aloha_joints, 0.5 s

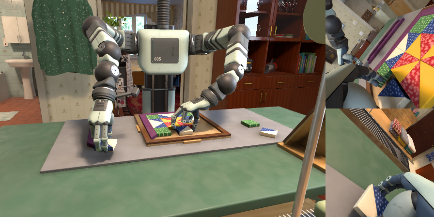R joints 104 22 46 60 38 1 -34, 691 -245 47, 1 0 -100, 99 -16 1, 45, tips 13 11 104, 20 68 105, 5 68 105, -8 34 49. L joints 102 15 35 70 -17 -32 -81, 567 3 36, 3 -25 -97, -11 96 -25, 60, tips 13 -3 105, 20 -75 106, 5 -77 105, -8 -34 55. Torso joints 681. Base. Camera 1228 -172 297, -95 14 -28, 15 99 1
[1.775, 0.258, 0.613, 1.229, -0.293, -0.564, -1.409, 0.75, 0.013, -0.003, 0.105, 0.020, -0.075, 0.106, 0.005, -0.077, 0.105, -0.008, -0.034, 0.055, 1.810, 0.382, 0.795, 1.052, 0.657, 0.014, -0.585, 0.56, 0.013, 0.011, 0.104, 0.020, 0.068, 0.105, 0.005, 0.068, 0.105, -0.008, 0.034, 0.049, 0.681, 0.000, 0.000, 0.000]

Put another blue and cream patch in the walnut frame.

[1.760, 0.212, 0.641, 1.224, -0.293, -0.526, -1.384, 0.73, 0.013, -0.004, 0.104, 0.020, -0.076, 0.105, 0.005, -0.075, 0.105, -0.008, -0.034, 0.055, 1.826, 0.385, 0.810, 1.080, 0.678, 0.025, -0.580, 0.37, 0.014, 0.028, 0.102, 0.019, 0.059, 0.104, 0.005, 0.060, 0.104, -0.008, 0.035, 0.048, 0.680, 0.000, 0.000, 0.000]
